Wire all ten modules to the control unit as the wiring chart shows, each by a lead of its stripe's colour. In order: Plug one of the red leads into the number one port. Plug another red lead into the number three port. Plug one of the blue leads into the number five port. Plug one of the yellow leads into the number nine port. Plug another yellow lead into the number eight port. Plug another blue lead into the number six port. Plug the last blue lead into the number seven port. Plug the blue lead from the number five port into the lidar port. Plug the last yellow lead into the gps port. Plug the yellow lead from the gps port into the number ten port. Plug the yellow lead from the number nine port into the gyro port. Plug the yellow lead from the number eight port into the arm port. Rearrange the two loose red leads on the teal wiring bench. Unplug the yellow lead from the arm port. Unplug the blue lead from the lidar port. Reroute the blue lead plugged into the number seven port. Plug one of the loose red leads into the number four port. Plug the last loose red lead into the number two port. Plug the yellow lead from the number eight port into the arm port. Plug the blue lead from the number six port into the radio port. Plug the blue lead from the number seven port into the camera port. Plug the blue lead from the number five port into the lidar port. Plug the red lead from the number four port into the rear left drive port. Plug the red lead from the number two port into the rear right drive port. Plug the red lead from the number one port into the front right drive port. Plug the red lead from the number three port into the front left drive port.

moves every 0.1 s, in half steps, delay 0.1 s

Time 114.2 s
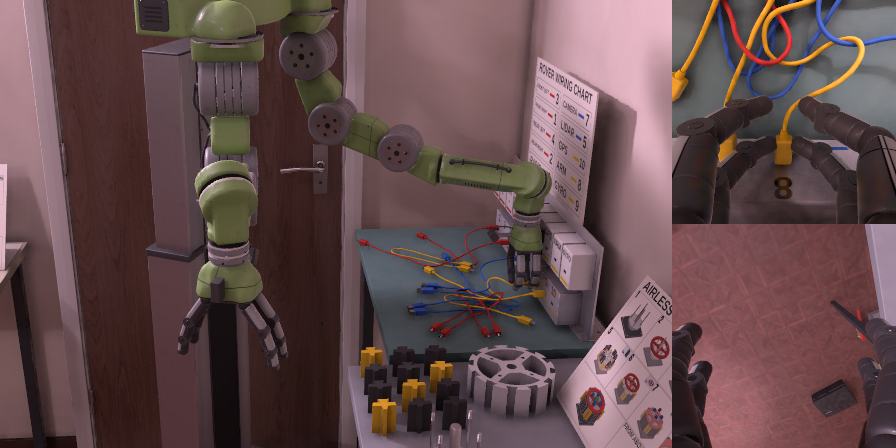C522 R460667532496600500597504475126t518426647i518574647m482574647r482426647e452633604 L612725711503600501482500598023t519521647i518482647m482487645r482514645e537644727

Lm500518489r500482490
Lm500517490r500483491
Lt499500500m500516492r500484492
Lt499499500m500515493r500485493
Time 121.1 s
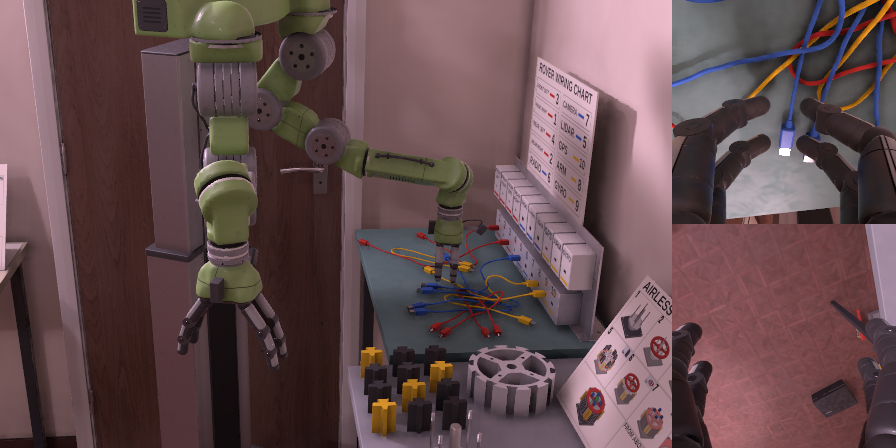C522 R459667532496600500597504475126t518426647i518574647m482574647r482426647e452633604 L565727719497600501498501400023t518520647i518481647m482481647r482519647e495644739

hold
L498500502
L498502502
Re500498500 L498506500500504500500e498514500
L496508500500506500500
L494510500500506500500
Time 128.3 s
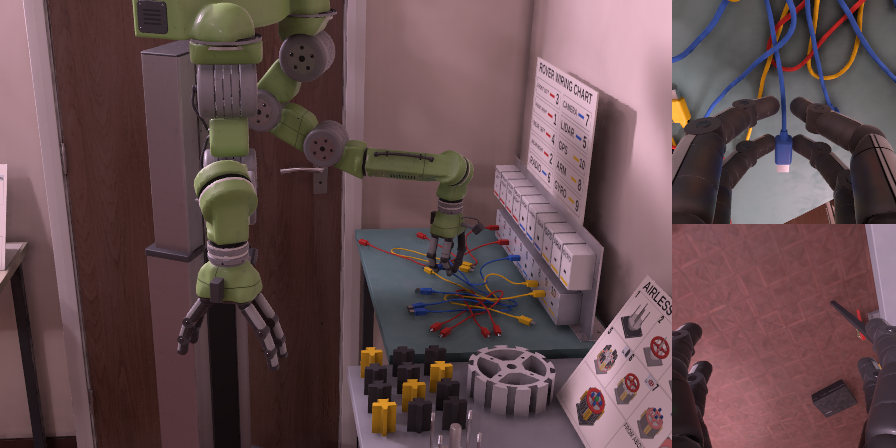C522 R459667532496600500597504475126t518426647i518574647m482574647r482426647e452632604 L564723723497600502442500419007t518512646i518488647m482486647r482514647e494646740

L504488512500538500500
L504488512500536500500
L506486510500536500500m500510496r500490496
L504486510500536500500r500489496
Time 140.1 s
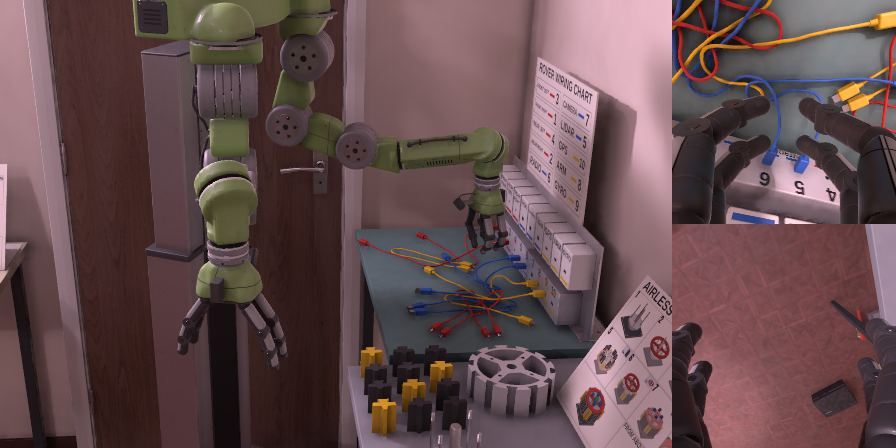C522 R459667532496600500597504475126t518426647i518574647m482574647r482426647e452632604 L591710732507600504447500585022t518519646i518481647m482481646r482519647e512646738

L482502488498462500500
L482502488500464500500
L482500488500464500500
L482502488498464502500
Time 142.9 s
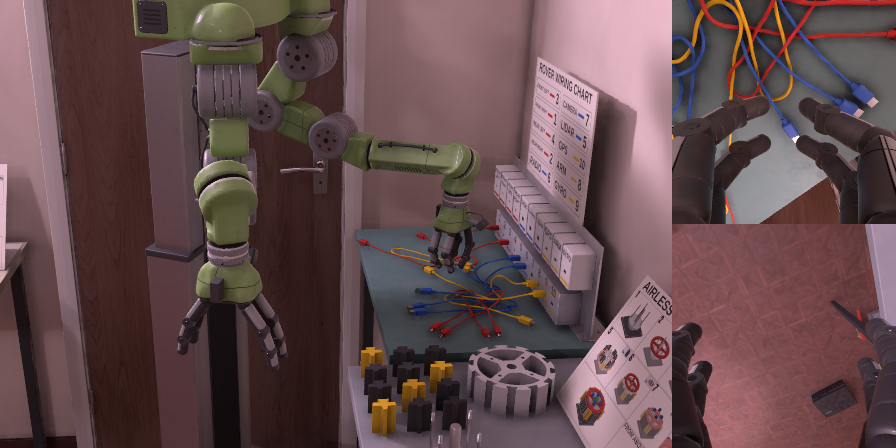C522 R459667532496600500597504475126t518426647i518574647m482574647r482426647e452632604 L563713704496600503442500418022t518519646i518481647m482481646r482519647e497640736

L482502490500462500500
L484500488500464498500
L484502488500464500500
L482502490500462500500
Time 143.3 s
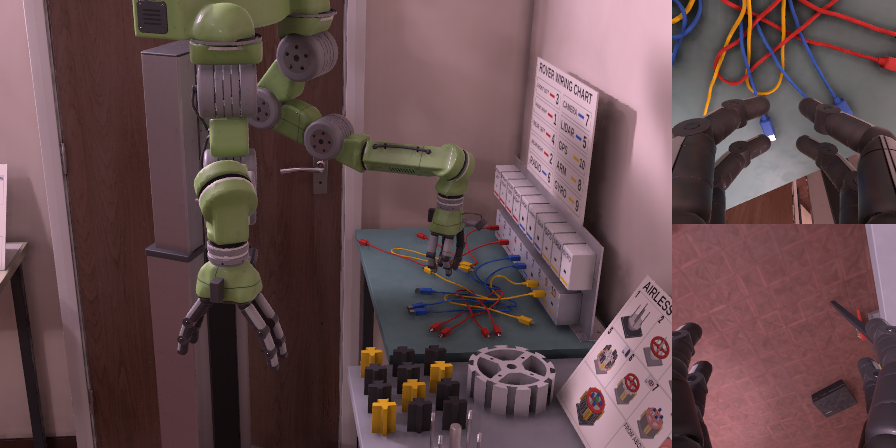C522 R459667532496600500597504475126t518426647i518574647m482574647r482426647e452632604 L560714701496600502467501406022t518519646i518481647m482481646r482519647e495641736

L482502488498462500500
L482502488498464500500
L484500488500464500500
L484500490500464498500
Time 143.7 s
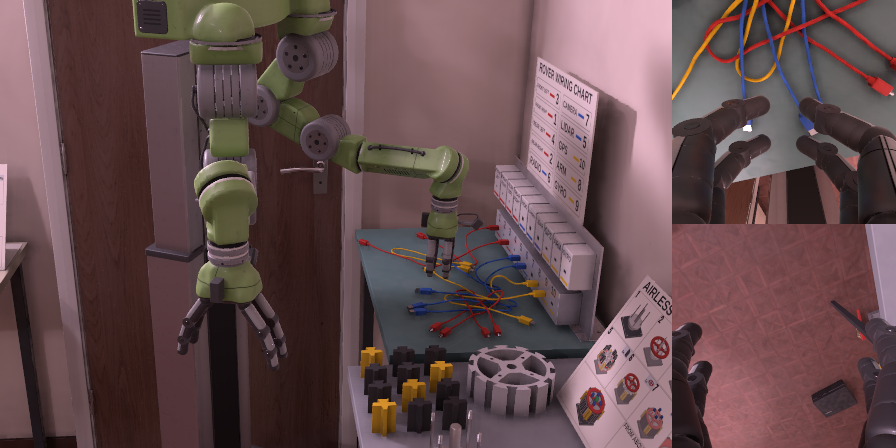C522 R459667532496600500597504475126t518426647i518574647m482574647r482426647e452632604 L557714697496600501494501400022t518519646i518481647m482481646r482519647e493641736

L484502488500462498500
L484504488500462500500
L484508488500464500500
L484518490498470500500
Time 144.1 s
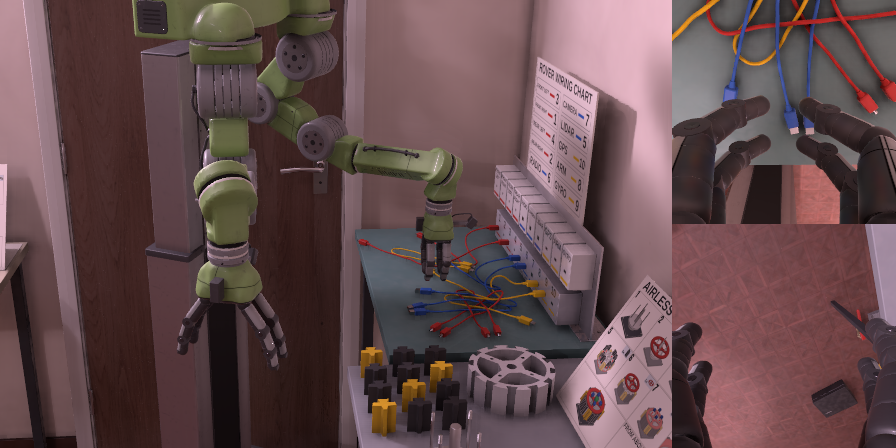C522 R459667532496600500597504475126t518426647i518574647m482574647r482426647e452632604 L555716693497600500522501402022t518519646i518481647m482481646r482519647e491642737

L488528494498476500500
L492532496500484500500
L494532500500492500500
L496528502
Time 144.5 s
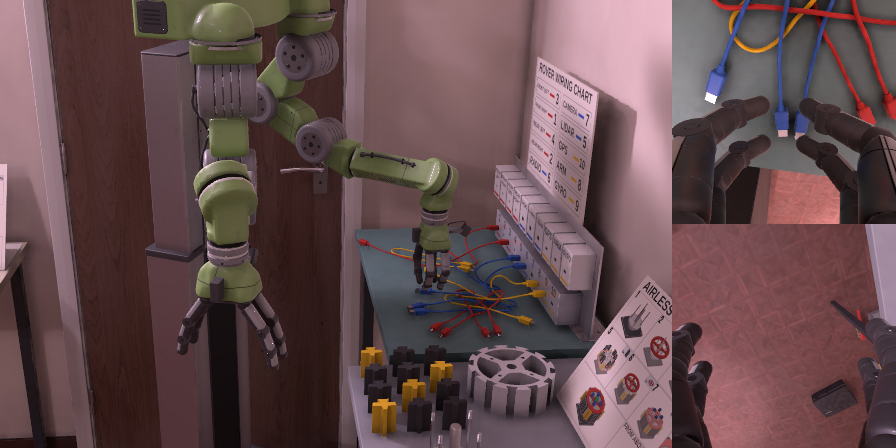C522 R459667532496600500597504475126t518426647i518574647m482574647r482426647e452632604 L554722692496600500534501406022t518519646i518481647m482481646r482519647e491644737

L500522502
L500516502
L498514502
L498510502
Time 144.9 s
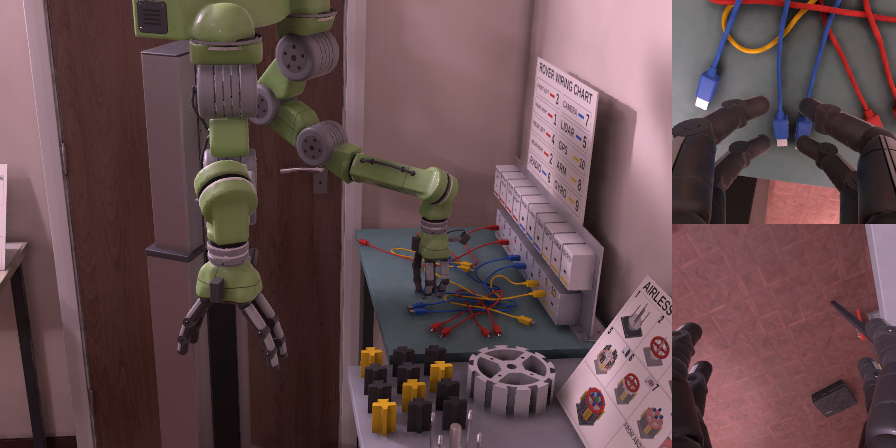C522 R459667532496600500597504475126t518426647i518574647m482574647r482426647e452632604 L554726692496600499534501406022t518519646i518481647m482481646r482519647e491645737

L500508502
hold
L500502502
hold
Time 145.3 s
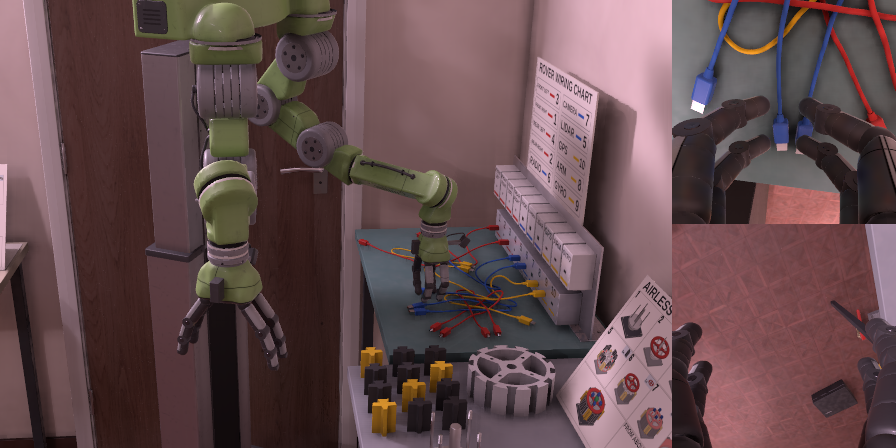C522 R459667532496600500597504475126t518426647i518574647m482574647r482426647e452632604 L554728692496600499534501406022t518519646i518481647m482481646r482519647e491646736

hold
hold
L498500504
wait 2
L500500502e500508500
hold
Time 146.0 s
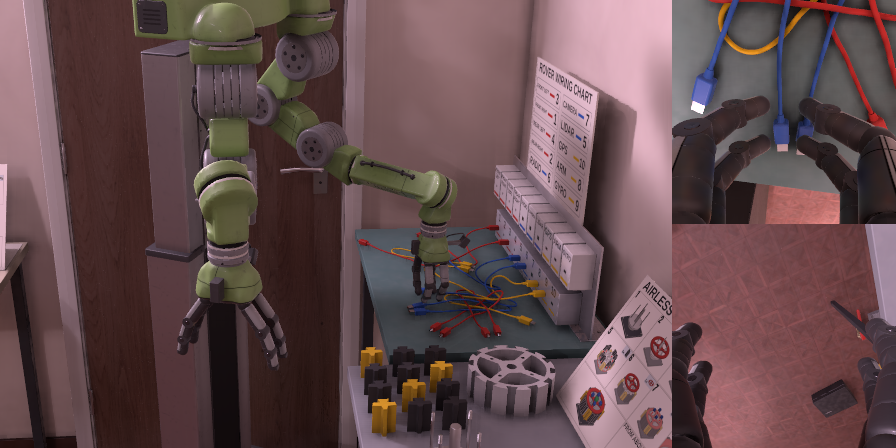C522 R459667532496600500597504475126t518426647i518574647m482574647r482426647e452633604 L554728692497600499534501406022t518519646i518481647m482481646r482519647e491646737

hold
hold
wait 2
L500502504
L502504506500498500500
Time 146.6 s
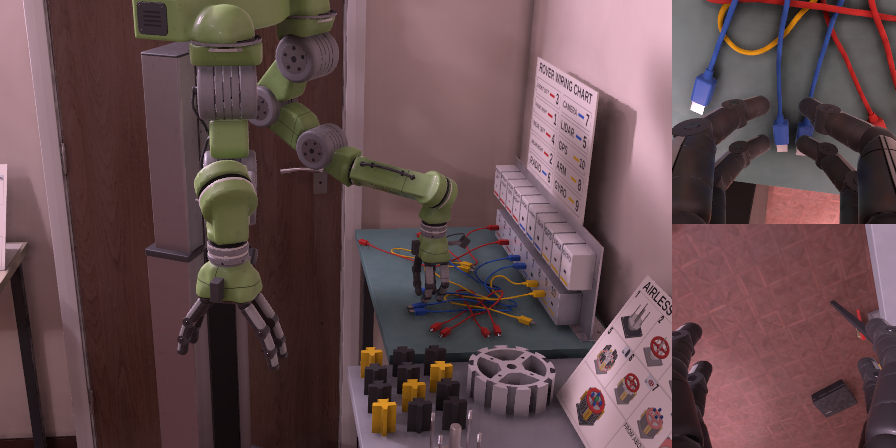C522 R459667532496600500597504475126t518426647i518574647m482574647r482426647e452633604 L554728692497600499534501406022t518519646i518481647m482481646r482519647e491647737

L504506506
L506506508500498500500
L506508510500498500500
L506508510500496500500
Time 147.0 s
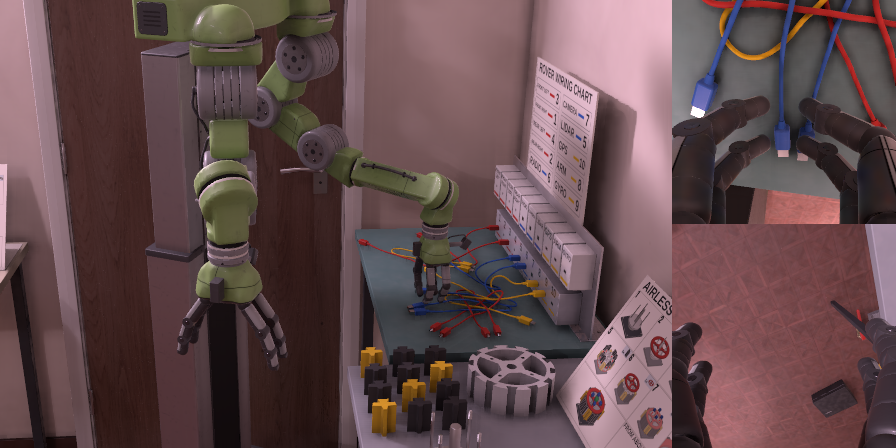C522 R459667532496600500597504475126t518426647i518574647m482574647r482426647e452633604 L555729693496600500535501406022t518519646i518481647m482481646r482519647e492647736

L506508510
L506508508500498498500
L502510506
L500512504
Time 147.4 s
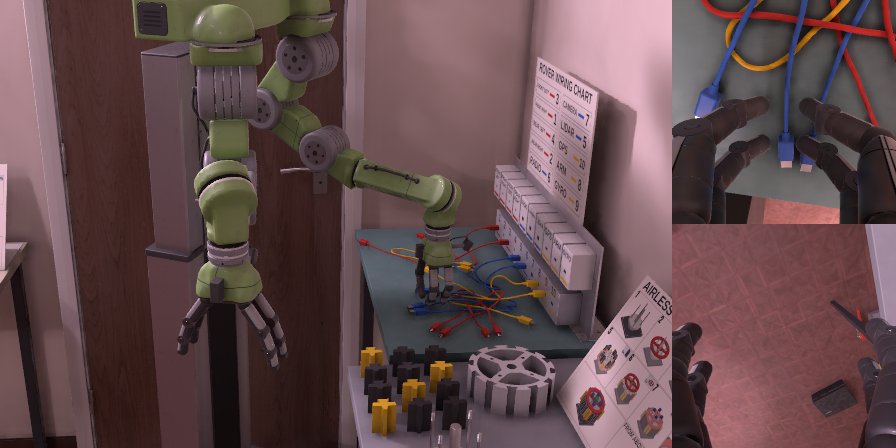C522 R459667532496600500597504475126t518426647i518574647m482574647r482426647e452633604 L557731694497600500537501407022t518519646i518481647m482481646r482519647e493648736

L500512502
L500510502
L498510500
L498506496
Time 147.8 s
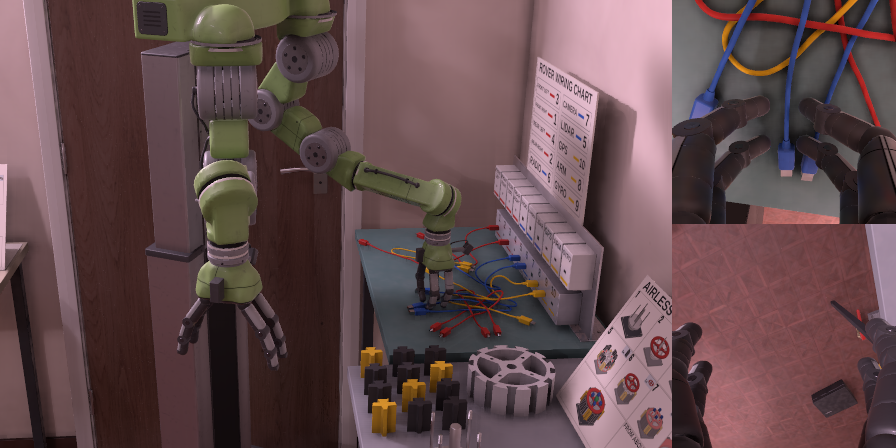C522 R459667532496600500597504475126t518426647i518574647m482574647r482426647e452633604 L557734694497600500537501407022t518519646i518481647m482481646r482519647e493649736

L500502494
L498500496
L494500498
L492500502r500501500
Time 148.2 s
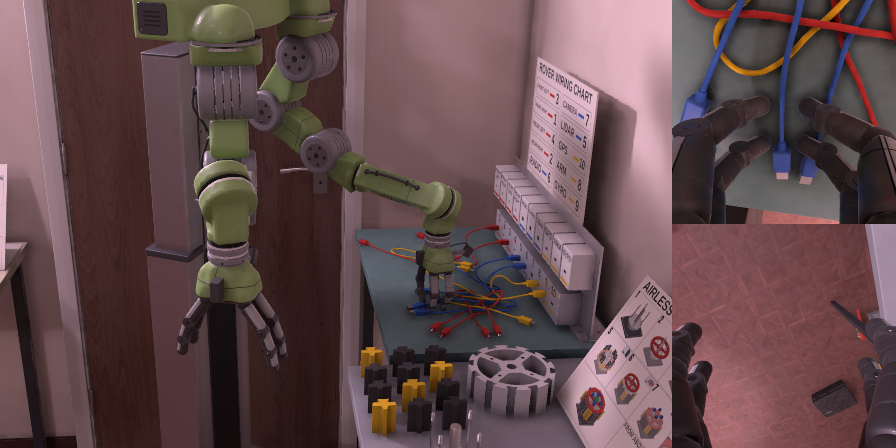C522 R459667532496600500597504475126t518426647i518574647m482574647r482426647e452633604 L557734693497600500537501407022t518519646i518481647m482481646r482519646e493649736

L490500504
L490500504
L490500502
L492500502
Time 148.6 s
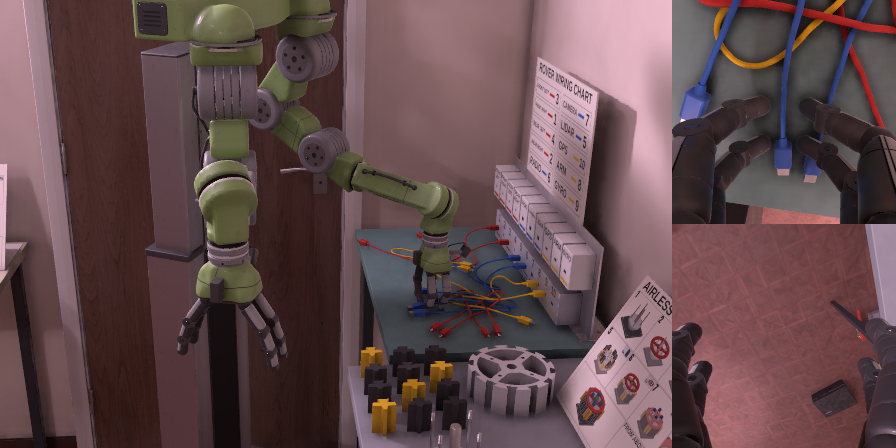C522 R459667532496600500597504475126t518426647i518574647m482574647r482426647e452633604 L555734693497600500537501407022t518519646i518481646m482481646r482519646e492649736

L492500502
hold
L496502500
Li500499500
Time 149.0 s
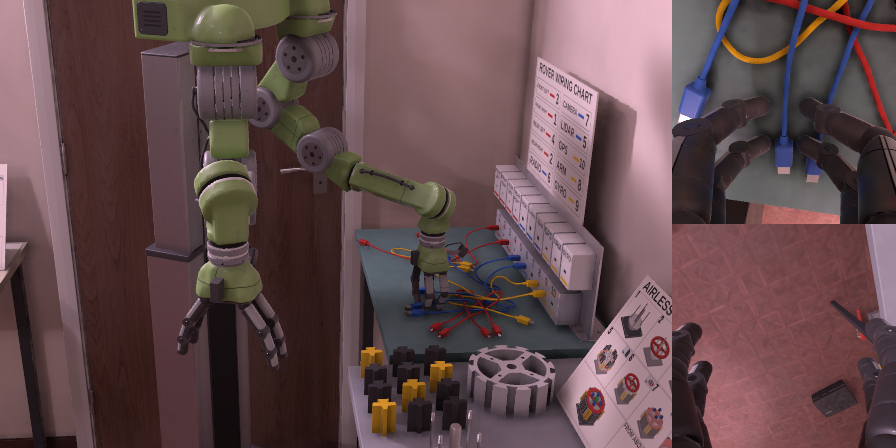C522 R459667532496600500597504475126t518426647i518574647m482574647r482426647e452633604 L554734693497600500537501407022t518519646i518481646m482481646r482519646e491649737

hold
Lt500501500
hold
L498500504r500501501
L496502506t501501501i500500501
L496502508500498500500
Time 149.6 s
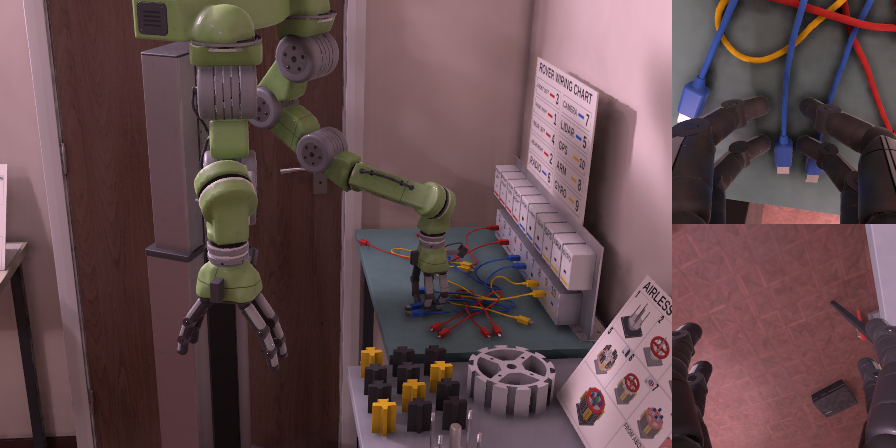C522 R459667532496600500597504475126t518426647i518574647m482574647r482426647e452633604 L554734693497600499537501407023t518520646i518481646m482481646r482520647e491649737

L492502506
L490504504t500499500
L492504502r500499500
L494504502500500502500i500499500
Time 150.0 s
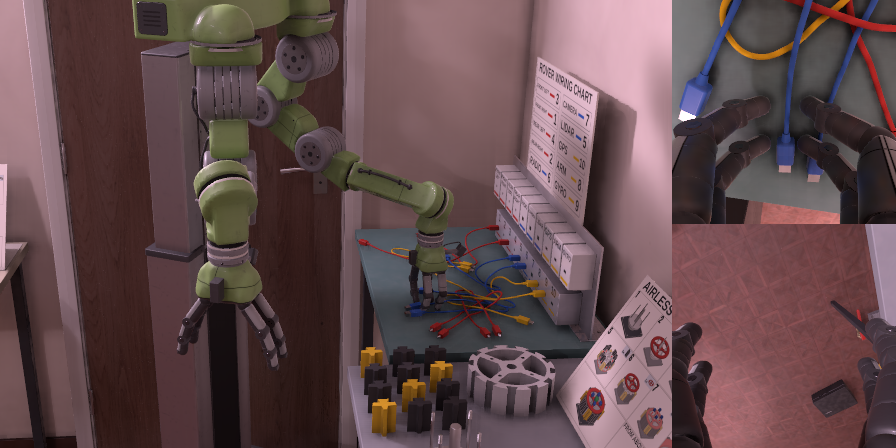C522 R459667532496600500597504475126t518426647i518574647m482574647r482426647e452633604 L553734693497600499538500408022t519519647i518481647m482481646r482520647e490649737

Lt499500499
Lr500499500
Li500499500
Lt500496500i500504500m500503500r500495500
L498504502i500505500m500504500r500494500
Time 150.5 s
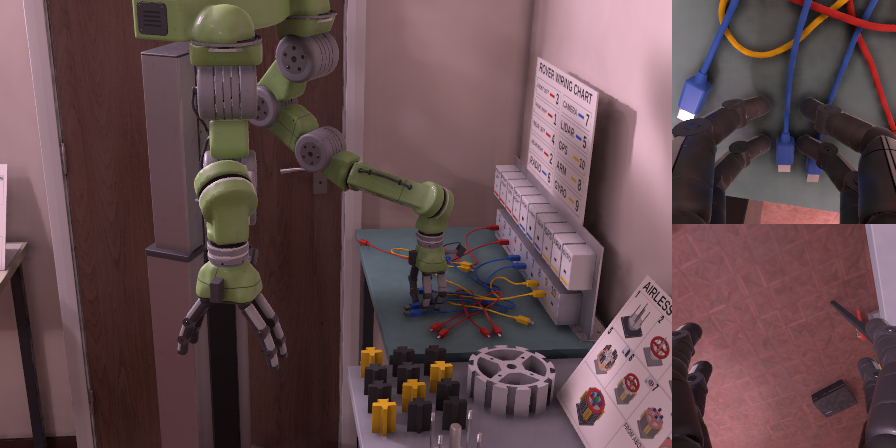C522 R459667532496600500597504475126t518426647i518574647m482574647r482426647e452633604 L553734693497600499538501408021t518519646i518481647m482481646r482519647e490649737

Lm500504500e498510502
Lt500496500i500505500m500504500r500495500
Lt500499500i500503499m500502499r500496499
Lt500491496i500514494m500514494r500485493
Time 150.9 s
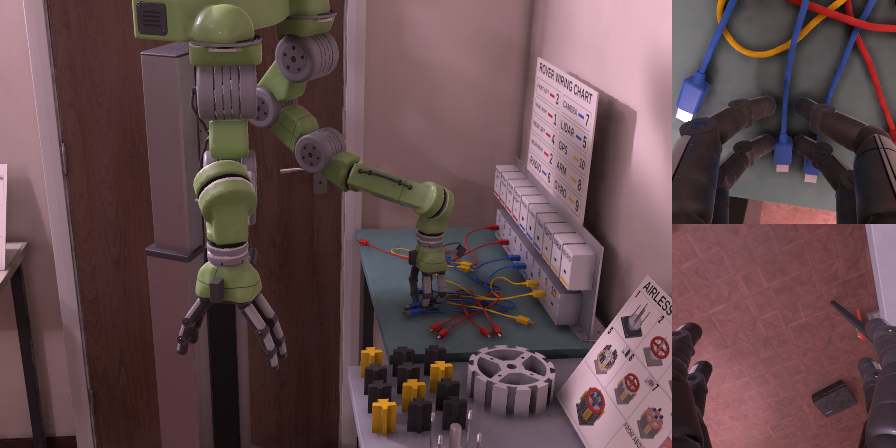C522 R459667532496600500597504475126t518426647i518574647m482574647r482426647e452633604 L553734693497600499538500408011t518514646i518487646m482485647r482515647e491649737

Lt500482491i500526486m500528486r500471485
L498496504t500476487i500533479m500536478r500463477
L498486504t500478488i500531480m500537477r500462476
L500472502i500530481m500536478r500463477
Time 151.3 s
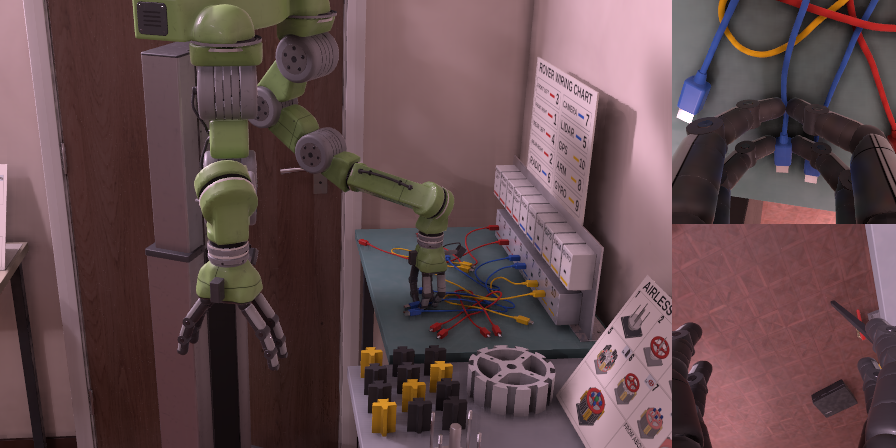C522 R459667532496600500597504475126t518426647i518574647m482574647r482426647e452633604 L553734693496600499538501408000t518508644i518493643m482487645r482513645e490649737

L500464500t500480489i500529482m500535479r500464478
L500470500t500482490i500527483m500533481r500466480
L500482502i500526484m500532482r500467481
Lt500483491i500525485m500531483r500468482
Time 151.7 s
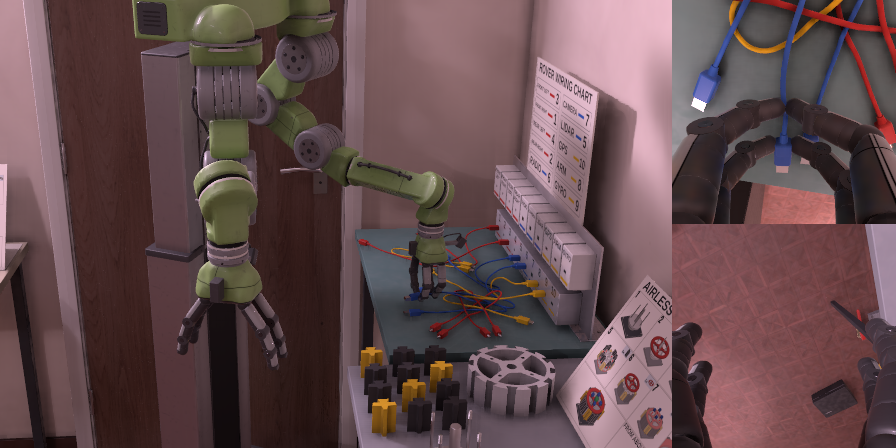C522 R459667532496600500597504475126t518426647i518574647m482574647r482426647e452633604 L553728693497600499538501408000t518508644i518493643m482487645r482513645e490647738

Li500525486r500468483e496512502
Lt500484492i500524486m500530484r500469483
L498498502
L498498502i500523487m500529485r500469484
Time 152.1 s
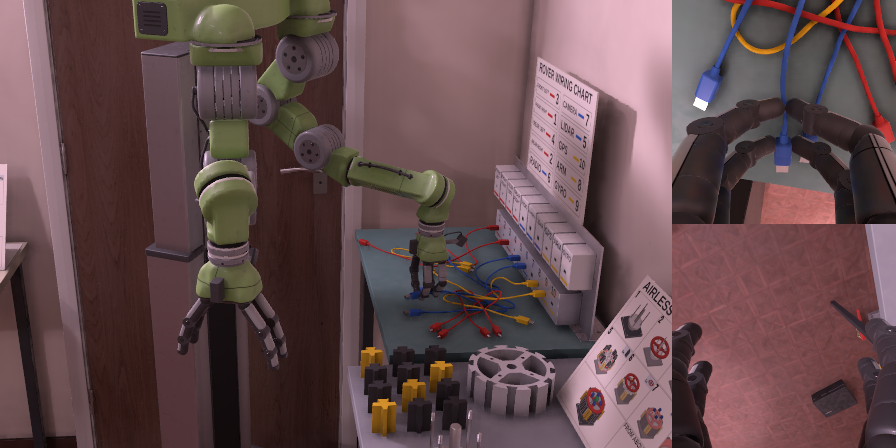C522 R459666532496600500597504475126t518426647i518574647m482574647r482426647e452633604 L553728693497600499538501408000t518508644i518493644m482487645r482513646e490648738

Lt500485492r500470484
Li500522488m500528486r500471485
Lt500486493i500521489m500527487r500472486
L500498502500502500500t500487493i500520489r500473486
L500498504500504500500t500487494i500520490m500526488
L500498504498506500500t500488494i500519490m500525488r500474487
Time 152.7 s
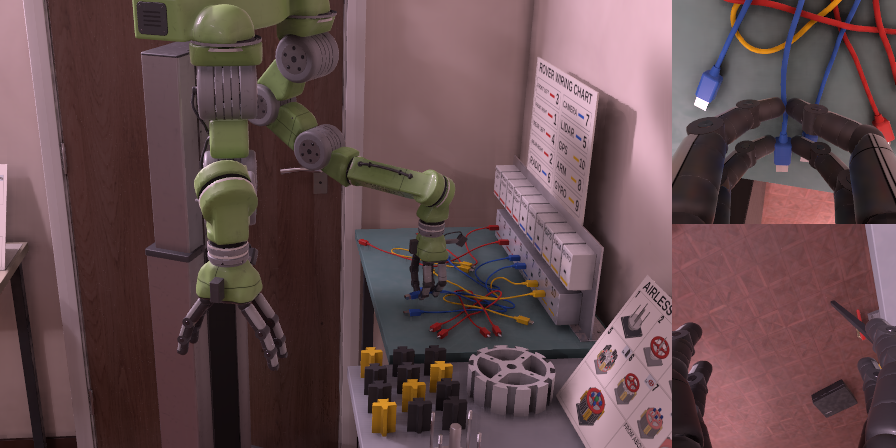C522 R459667532496600500597504475126t518426647i518574647m482574647r482426647e452633604 L553727693496600500537501407000t518508644i518493644m482487646r482513646e490648737

L502498504498510500500
L502496506500512500500i500518491m500524488r500476488
L502494506500516500500t500489495i500517492m500523489r500477489
L504494506500518500500t500490495i500516492m500522490
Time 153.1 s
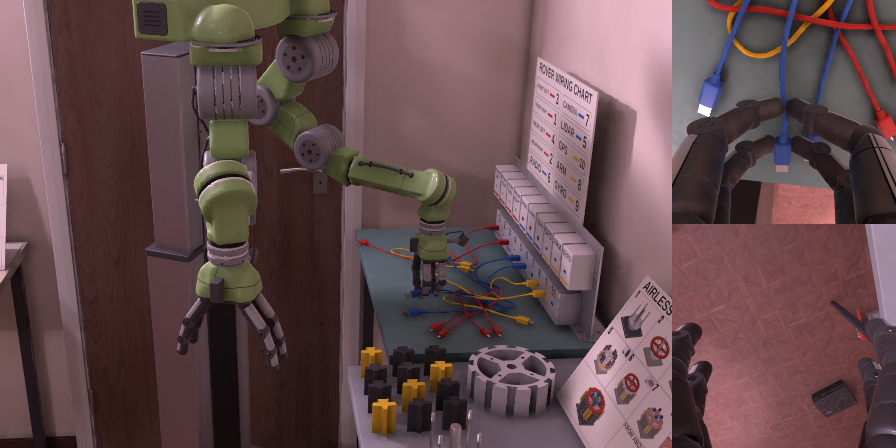C522 R459667532496600500597504475126t518426647i518574647m482574647r482426647e452633604 L553727694496600499528500404000t518508644i518493644m482487646r482513646e490648738

L506494508500520500500r500478490
L506494508500522500500t500490496i500515493m500521491
L506494508500526500500t500491496i500514493m500520491r500479491
L508492510500530498500
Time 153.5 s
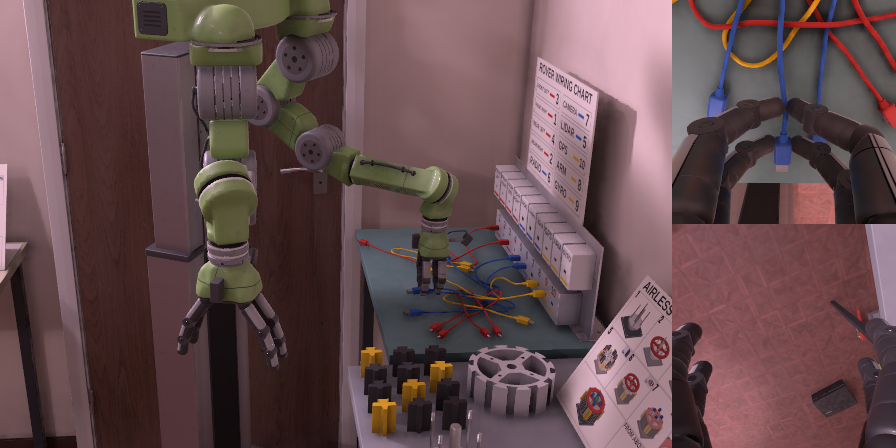C522 R459667532496600500597504475126t518426647i518574647m482574647r482426647e452633604 L554726695496600500512501401000t518509645i518493644m482487646r482513646e491648737

L508490510500532498500i500513494m500519492r500480491
L508490510500534500500t500493497i500512495m500518493r500481492
L510490510500536500500i500511495m500517493r500483493
L510488510500538500500t500494497i500510496m500516494
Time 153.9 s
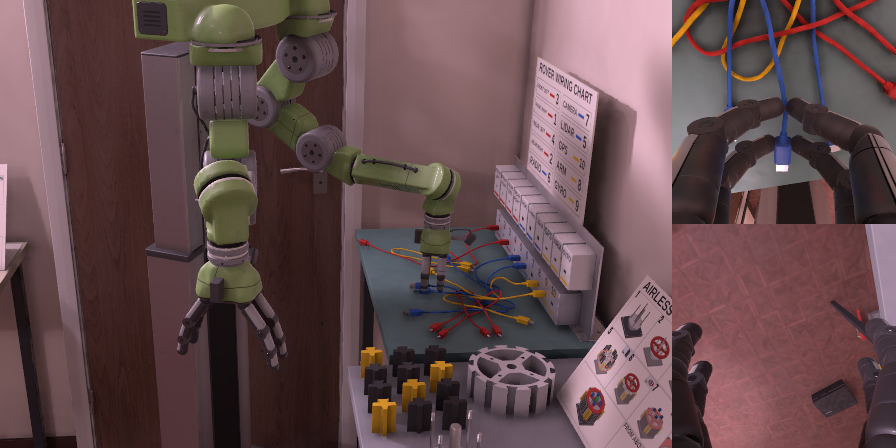C522 R459667532496600500597504475126t518426647i518574647m482574647r482426647e452633604 L555724697497600501487501401000t518509645i518493645m482486646r482513647e491648737

L510488510500538500500t500494498i500509496m500515494r500484494
L510490510500538500500t500495498i500508497m500514495r500485494
L510490510500536500500r500486495
L508488512500536500500t500496498i500507497m500513495r500487495
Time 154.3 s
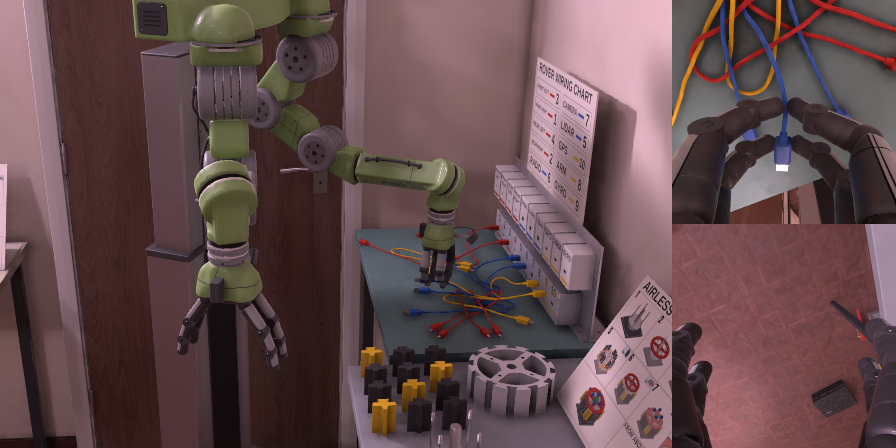C522 R459667532496600500597504475126t518426647i518574647m482574647r482426647e452633604 L557722700497600502460501408001t518509645i518493645m482486647r482513647e492648737

L508488512500536500500t500497499i500505498m500511496r500488496
L510490512500538500500t500498499i500504499m500510497r500489496
L510490510500538500500i500503499m500509497r500490497
L510490510500536500500t500498499i500502499m500508497r500491497
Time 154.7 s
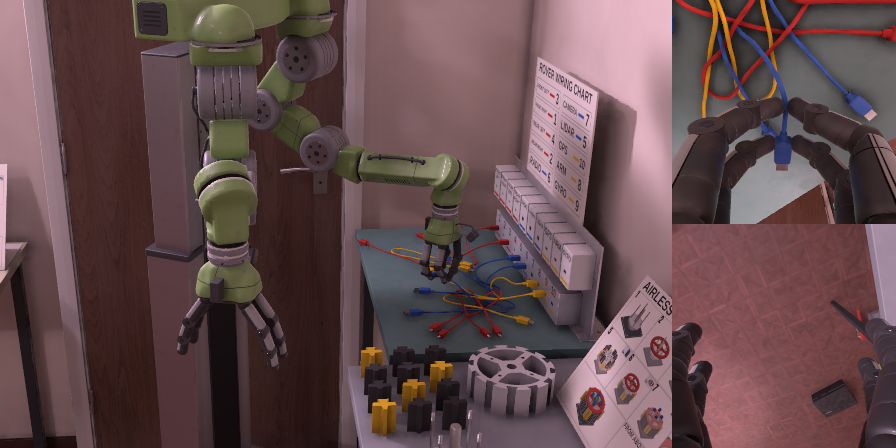C522 R459667532496600500597504475126t518426647i518574647m482574647r482426647e452633604 L558719703498600503436501423001t518510645i518493645m482486647r482513647e493648737

L510490510500536500500t500499500i500501500m500507498r500492498
L510490510500538500500m500506498r500493498
L512492510500538500500t500500501i500500501
L512494510500538500500m500505498r500494498
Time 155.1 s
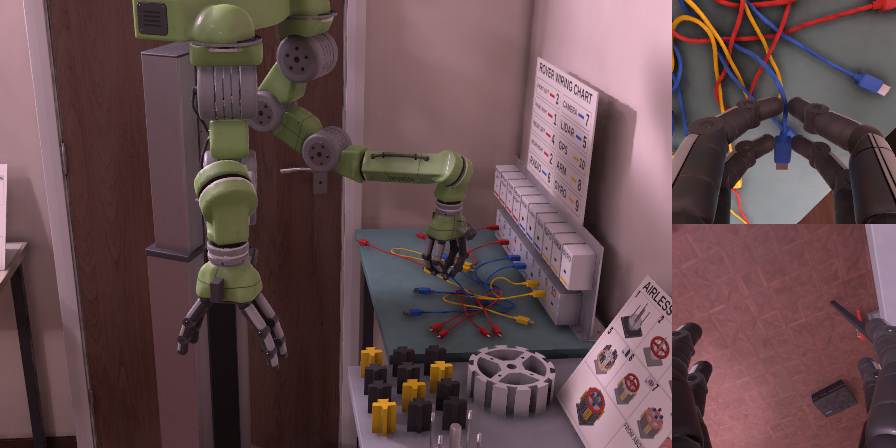C522 R459667532496600500597504475126t518426647i518574647m482574647r482426647e452633604 L561718706498600503418501443002t518510646i518491646m482486647r482514648e495649737

L512496512500538500500
L514496512502536500500m500505499
L516498510502536500500
L516500510502536502500i500500499
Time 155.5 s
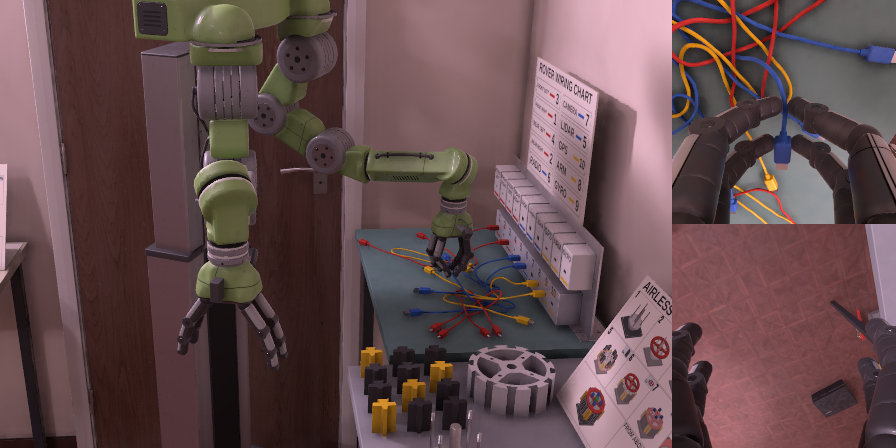C522 R459667532496600500597504475126t518426647i518574647m482574647r482426647e452633604 L563717709499600505406501465003t518510647i518491646m482485647r482514648e496649736

L514500510502538502500
L516500510502538500500
L516500510502536498500r500495499
L516500510502536498500i500500501
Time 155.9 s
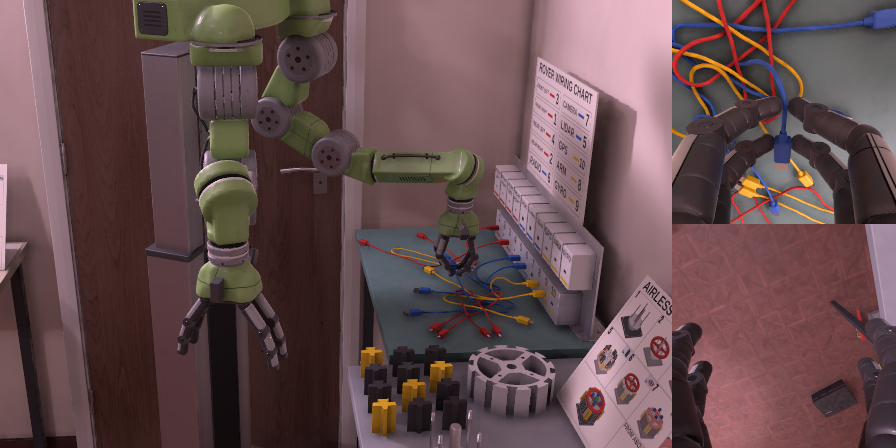C522 R459667532496600500597504475126t518426647i518574647m482574647r482426647e452633604 L567717711500600506400500492003t518510647i518491646m482485648r482514648e500650735

L516500510502538500500
L516500510502538500500
L514500510502536500500
L516500510502536498500
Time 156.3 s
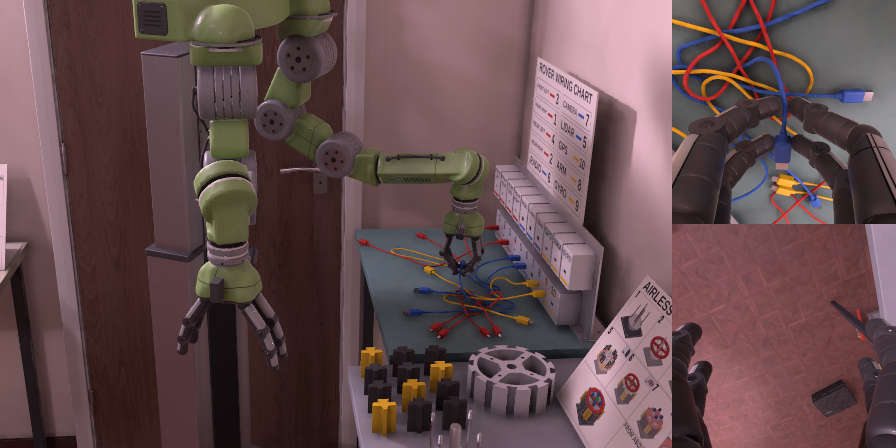C522 R459667532496600500597504475126t518426647i518574647m482574647r482426647e452633604 L572717714502600508402500520003t518510647i518490647m482485648r482514648e502651735

L516500510500538498500
L516498510500538498500
L516498510502536498500
L516498510502536498500
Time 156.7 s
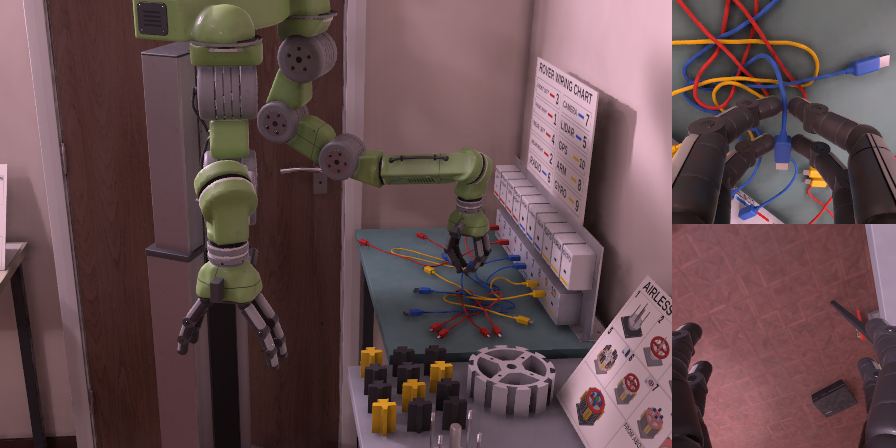C522 R459667532496600500597504475126t518426647i518574647m482574647r482426647e452633604 L577717717505600507413501549003t518510647i518490647m482485648r482514648e504653735

L514502512502538500500
L514500512502538498500
L514500510502536498500
L514500510502536498500
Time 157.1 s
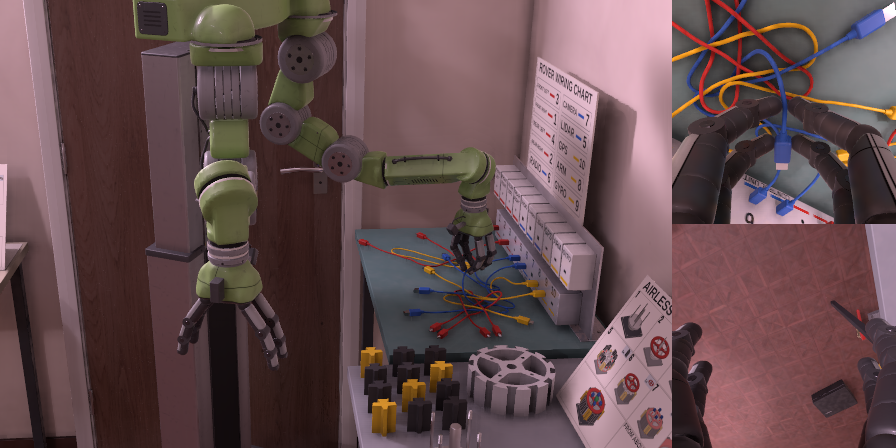C522 R459667532496600500597504475126t518426647i518574647m482574647r482426647e452633604 L582718719508599507429500571003t518510647i518490647m482485648r482514648e506654735

L516500510500536498500
L516500510500538498500
L516500510502538498500
L516502510502538498500
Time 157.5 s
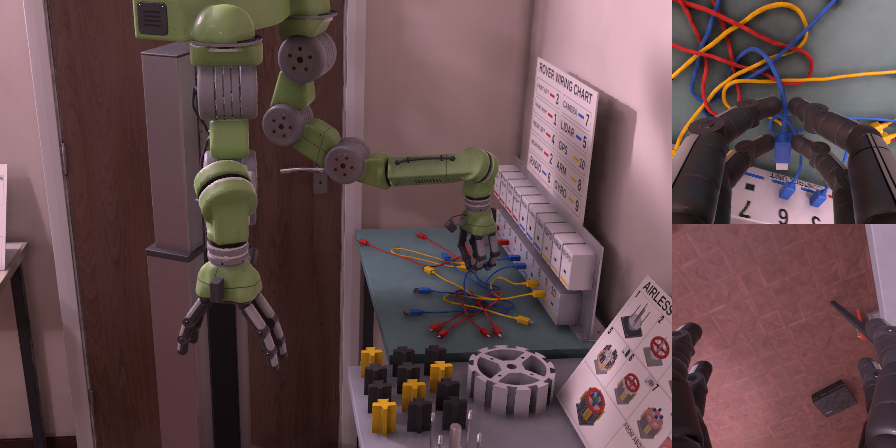C522 R459667532496600500597504475126t518426647i518574647m482574647r482426647e452633604 L587718721511599505452500587003t518510647i518490647m482485648r482514648e507655735

L520504512500536498500
L526510512500536498500
L532512509500530498500
L534518509500520498500
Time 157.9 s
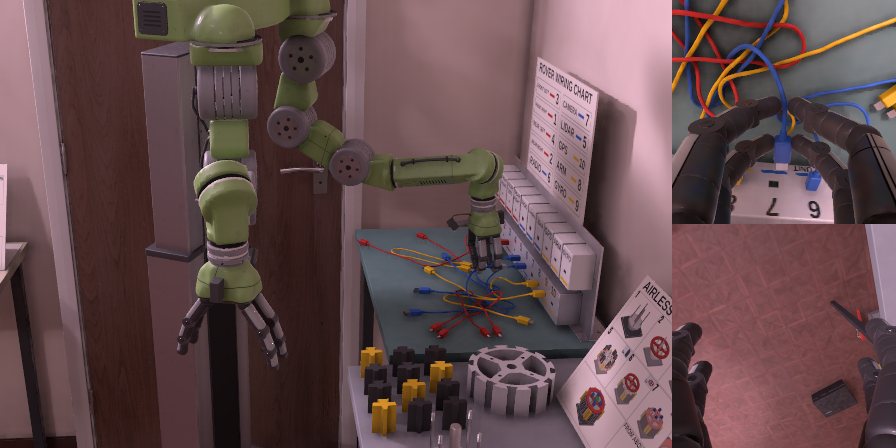C522 R459667532496600500597504475126t518426647i518574647m482574647r482426647e452633604 L594720722513599503475501597003t518510647i518490647m482485648r482514648e511656735

L530518507500510498500
L522516504
L516510504
L510508504
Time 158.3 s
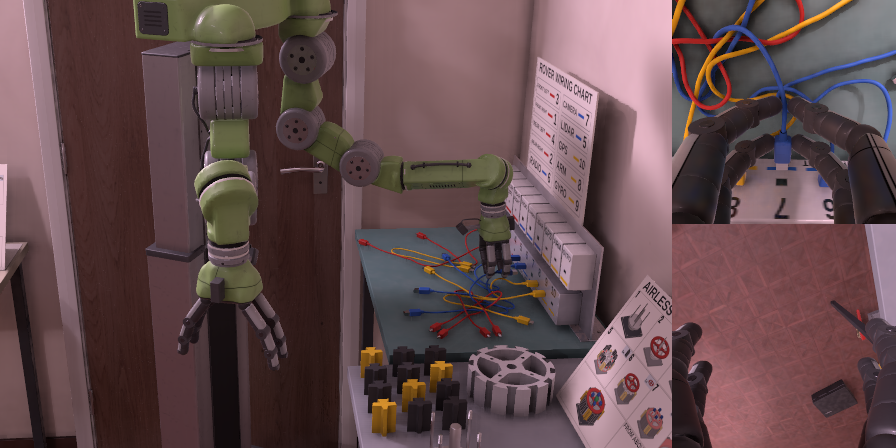C522 R460667532496600500597504475126t518426647i518574647m482574647r482426647e452633604 L600723723513599502480500598003t518510647i518490647m482485648r482514648e516656735

L508506504
L508508504
L508506504
L506504502
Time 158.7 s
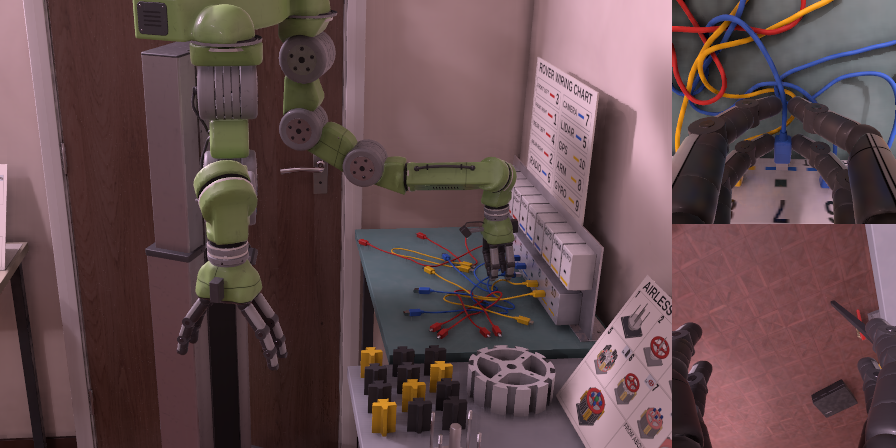C522 R459667532496600500597504475126t518426647i518574647m482574647r482426647e452633604 L602725723513599502479501598003t518510647i518490647m482485648r482514648e518656734

hold
L500500502
hold
hold
L500500504
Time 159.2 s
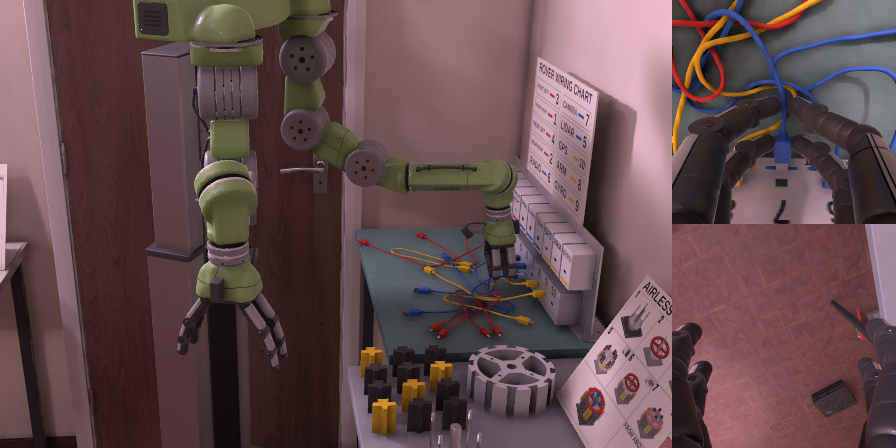C522 R459667532496600500597504475126t518426647i518574647m482574647r482426647e452633604 L602725723513599502479501598003t518510647i518490647m482485648r482514648e518656734

L504500504
L506498504
L510498504
L512498504
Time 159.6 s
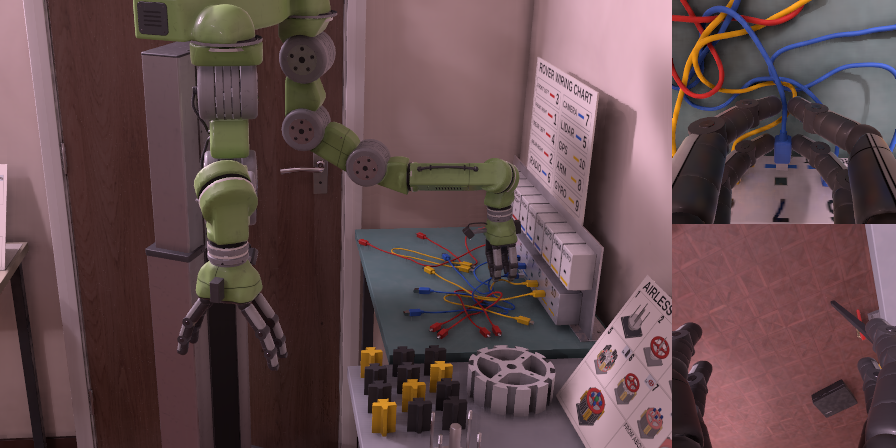C522 R459667532496600500597504475126t518426647i518574647m482574647r482426647e452633604 L604725723513599502479501598003t518510647i518490647m482485648r482514648e519656734

L514496504
L512498504
L512498504
Lt500502500i500498500m500503499r500498498
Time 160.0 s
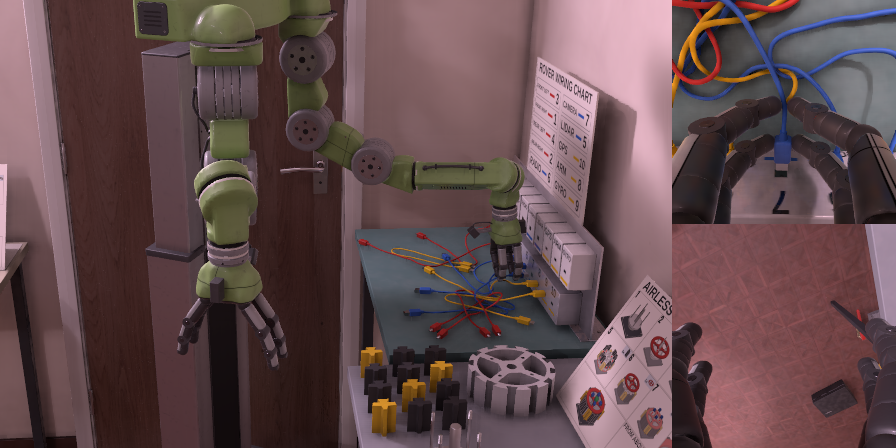C522 R459667532496600500597504475126t518426647i518574647m482574647r482426647e452633604 L607725724513599502479500598003t518510647i518490647m482485648r482514648e522655734

L504498502i500497500
L504500502m500504498
L506500502i500499500r500496498
L506500504m500505498
